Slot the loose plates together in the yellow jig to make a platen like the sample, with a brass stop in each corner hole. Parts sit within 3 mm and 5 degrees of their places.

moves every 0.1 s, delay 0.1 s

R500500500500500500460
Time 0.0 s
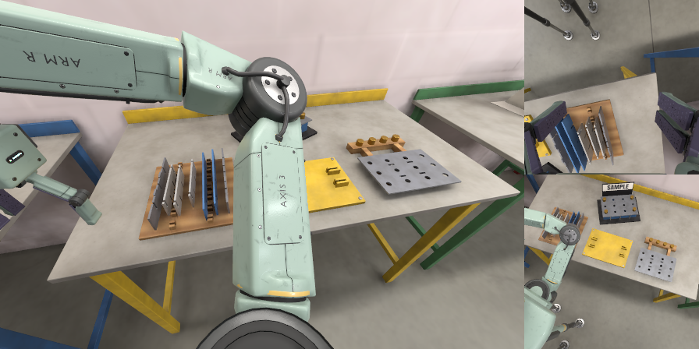C543 R420564297500600500400500503120e500532326

R504502506500500500460
R511506515500499500460
R520511527500497500460
R527515536500496500460
R531518543500496500460
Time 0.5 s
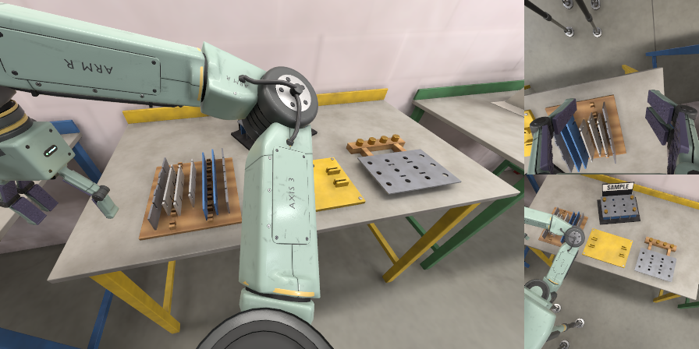C543 R427568307500600500400500499090e509539329

R532519545500496500460e541517500
R532518545500496500460e542509494
R533517544501496499460e541502489
R533518544501496500460e537504489
R532518545501496500464e532511492
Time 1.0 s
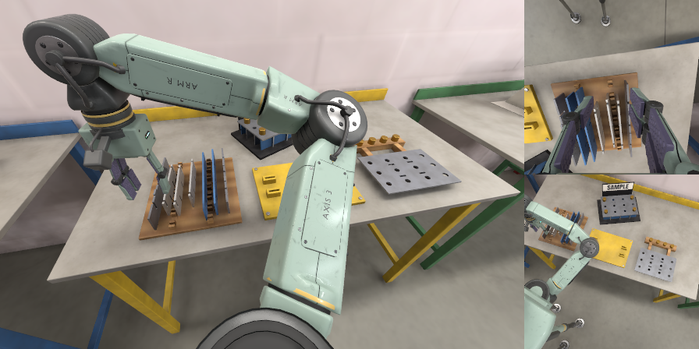C543 R443578329500600500400500492044e529544327

R533519546500496500500e531508490
R532518544500496500500e525504490
R533518545501496500500e522508492
R532518544501496500500e518511494
R530517542501497500500e514501492
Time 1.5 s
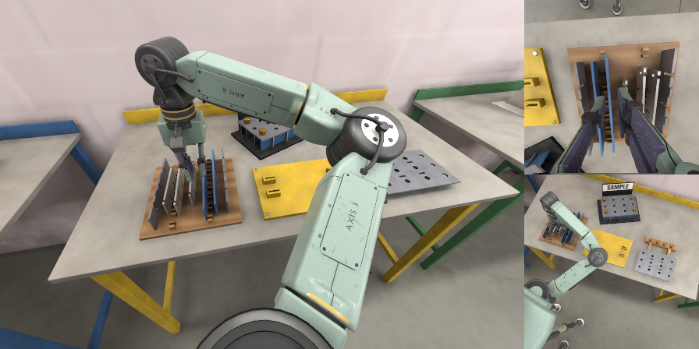C543 R460587353499600499401499485017e542550322

R528515539501497499500e511499493
R521511530501497499500e506502497
R514509520
R507505511
hold
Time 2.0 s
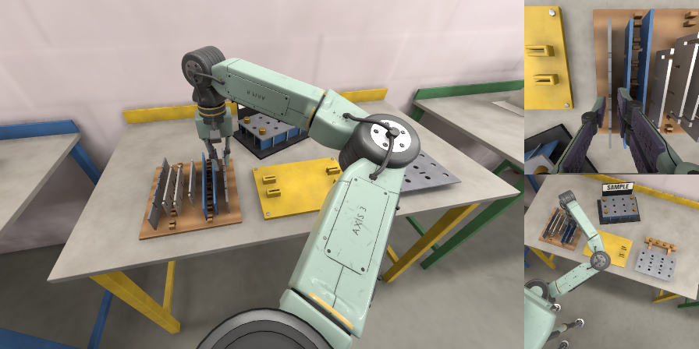C543 R470593366500600500402500481017e546551321

hold
hold
hold
R500509500
R500518500500499500500
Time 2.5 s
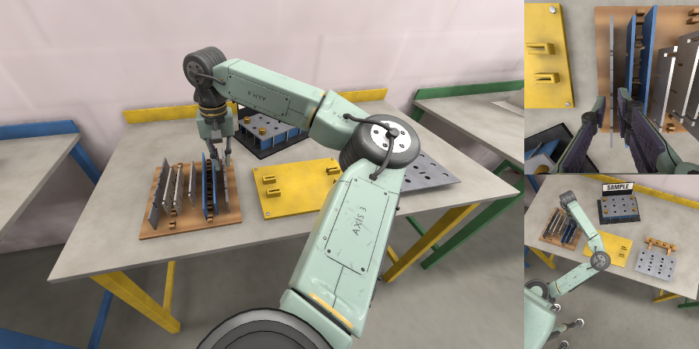C543 R470594367500600500402500481017e546551321

R500524500
R499523500
R500518499
R500511500
hold
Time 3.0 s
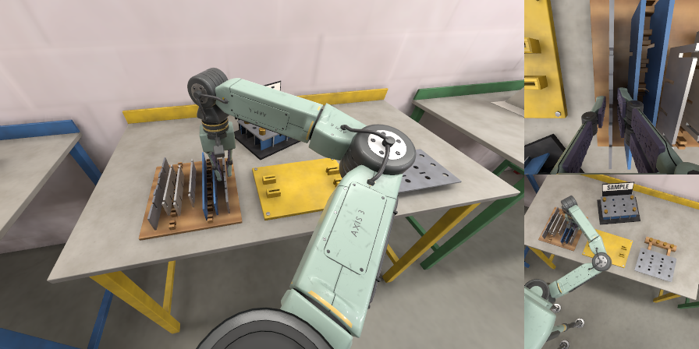C543 R470604366500600500402500480017e547556321

hold
hold
R500500500500500500483
hold
hold
hold
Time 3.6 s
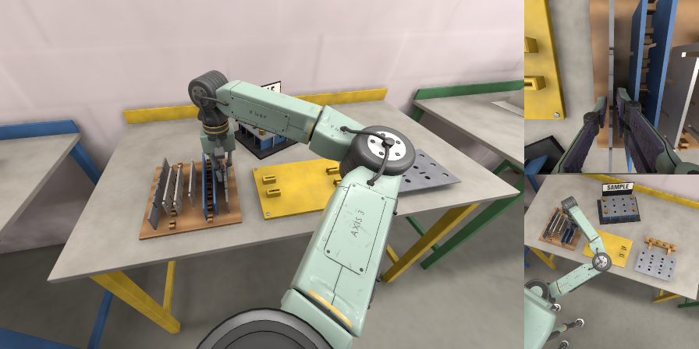C543 R470604366500600500402500480006e547556322

hold
hold
hold
hold
hold
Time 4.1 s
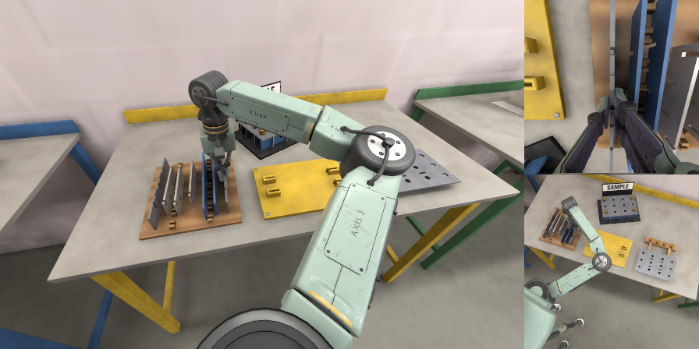C543 R470604366500600500402500481005e547556322

hold
R500488500
R500474500
R501458500
R503451499500501500500
R509460501500506500500
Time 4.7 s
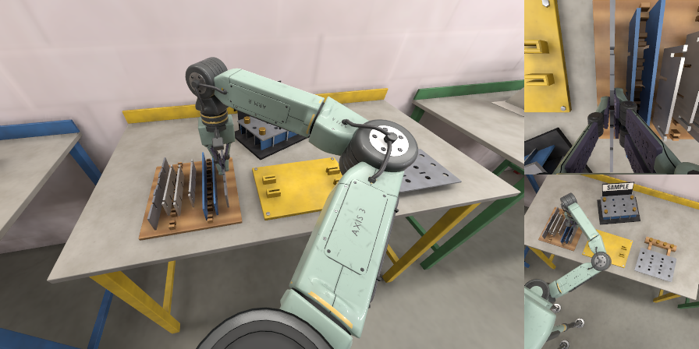C543 R470593366500600500402500480005e546550320

R515475502500512500500
R522490502500517500500
R525496503500519500500
R526498503500520500500
R526499503500520500500
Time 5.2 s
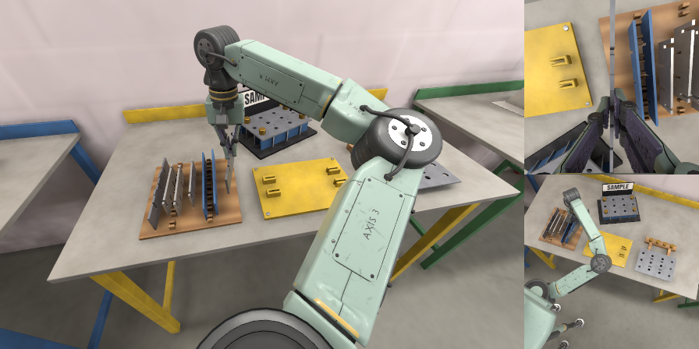C543 R480584367500600500400500505005e551546315

R527499502500520500500
R528500502500520500500
R527499503500519500500
R527499503500520500500
R527499502500520500500
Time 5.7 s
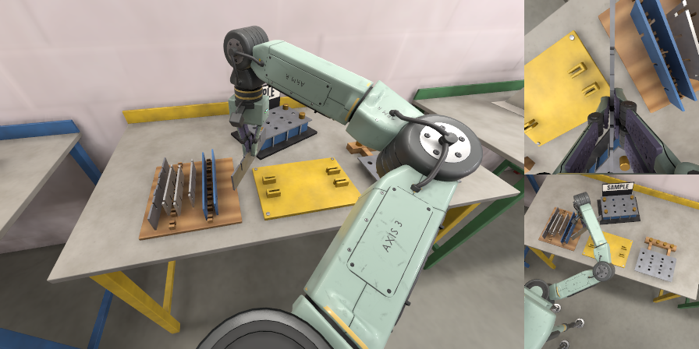C543 R494584369500600500408500540005e558545308

R528500502500520500500
R527499503500520500500
R527499503500520500500
R527499503500520499500
R527499503500520499500
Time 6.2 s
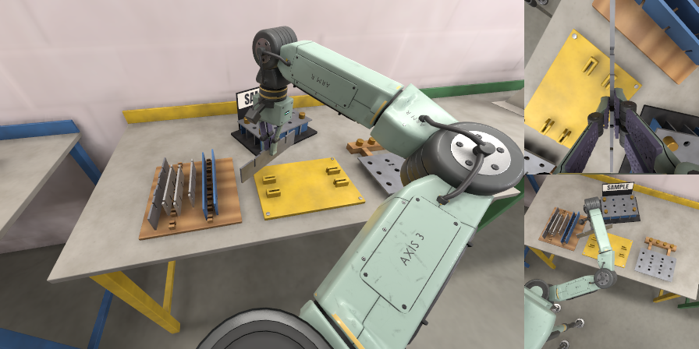C543 R508585370499600500428500570005e564544301

R526499503500520500500
R527499502500519500500
R528499502500520500500
R527500502500520500500
R524502503500520500500
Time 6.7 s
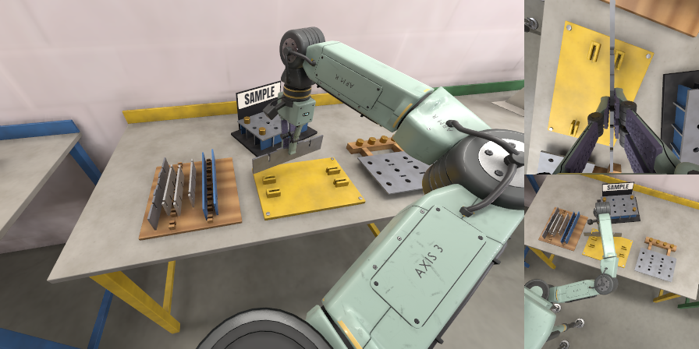C543 R521585372500600500457500590005e568543296

R522506502500519500500e505497491
R517515502500513501500
R512523501500507502500
R505523500499502502500
R501516500
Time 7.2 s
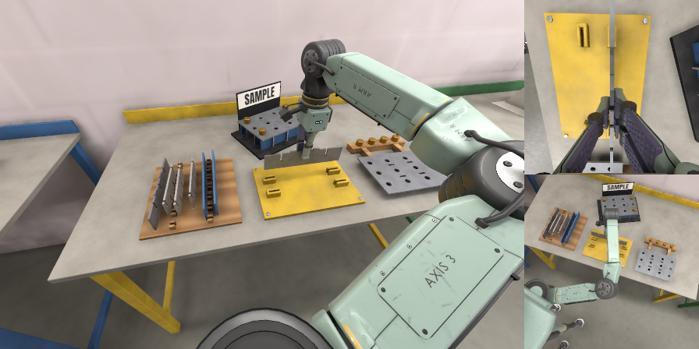C543 R530593373498600500480500598005e571547293

R500507500500500501500
hold
hold
hold
R500501499501500500500
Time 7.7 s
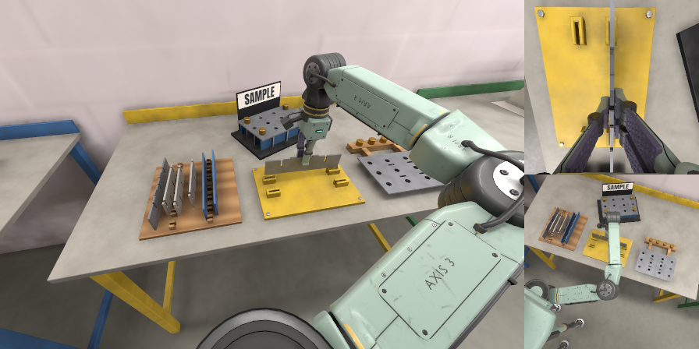C543 R530597373496600499480500598005e572548293

R501503499502500500500
R501505499
R501505500
R501505500
R502502500
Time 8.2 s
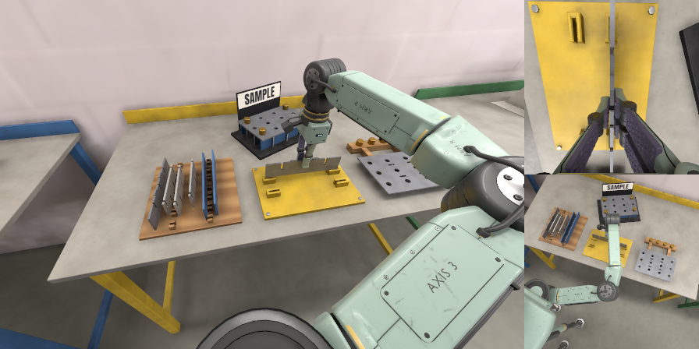C543 R531600373496600501480499598005e573550292

R501502500
R500503500501500498500
R500506500
R499507500501500498500
R500507500500500499500
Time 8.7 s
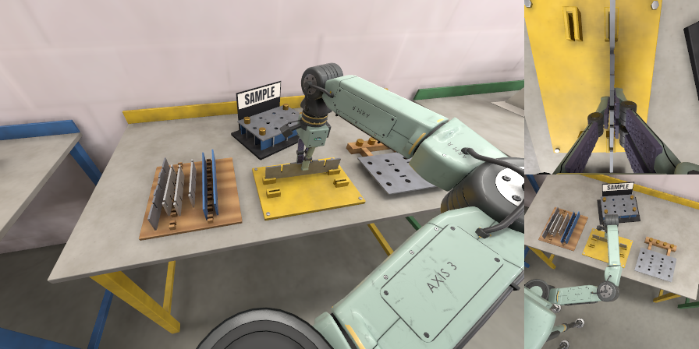C543 R531602373499600502480498598005e573550292

R500505500
R500503500
hold
hold
R500502500500500500510
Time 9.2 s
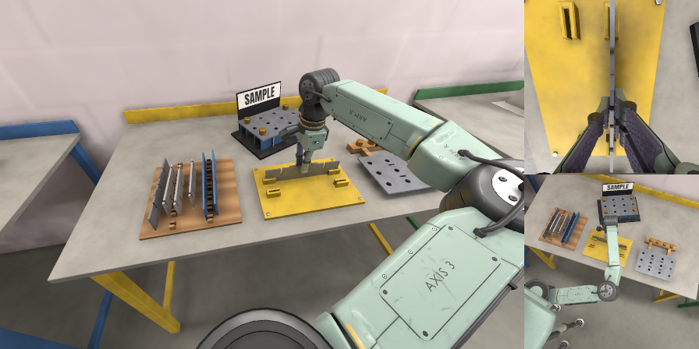C543 R531604373500600502480498598005e573551292

R500502500500500500509
hold
hold
R500498500
R500488500
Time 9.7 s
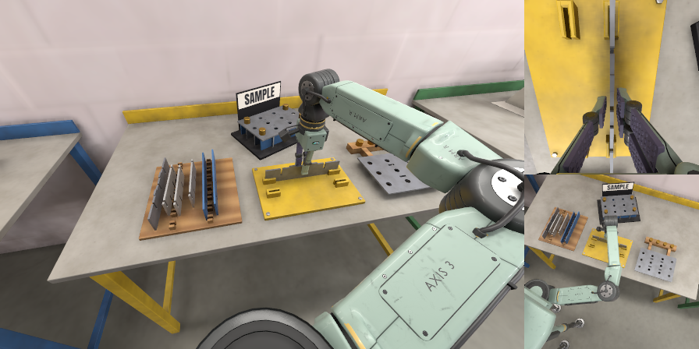C543 R531604373500600502480498598015e573551292

R498477500499499500500
R489468498499496500500
R478467496499491500503
R464478493499485500500
R453492491499480500500
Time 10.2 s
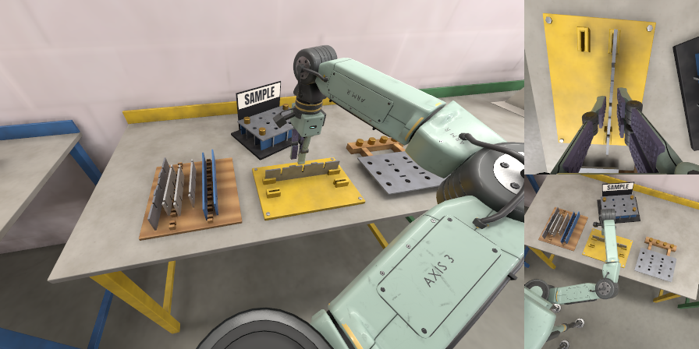C543 R522591371499600501469499595018e569545295

R446501490499478499500
R445502490500477500500
R445501490500477500500
R446501490500477501500
R445501490500477500500
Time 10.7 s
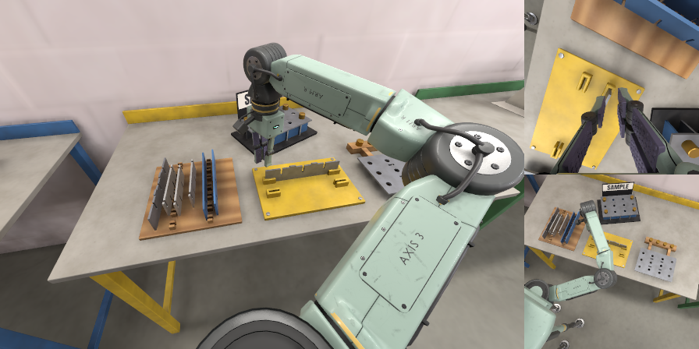C543 R494591366500600500434500575018e560545306

R447502490500477500500
R445501490500477501500
R446501490500478501500
R446501490500478501500e467499523
R446501490500477500500
